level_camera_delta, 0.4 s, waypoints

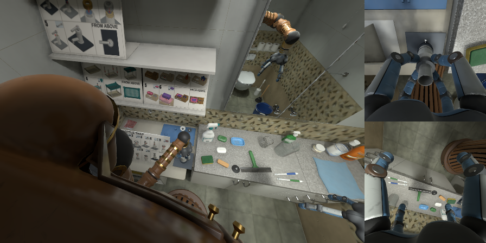R 616 644 -48, 0 100 0, -84 0 54, 195, tips 0 -110 179, 109 0 179, 0 109 179, -109 0 179. L 10 967 372, 0 100 1, 82 -1 57, 47, tips 0 34 180, 33 0 180, 0 -33 180, -34 0 180. Base. Head 33 54. Camera 1122, 0 81 59, 100 0 0

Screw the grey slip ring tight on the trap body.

R500500500500500500500 L499501500499501500482t500471483i461500475m500538476r541500475
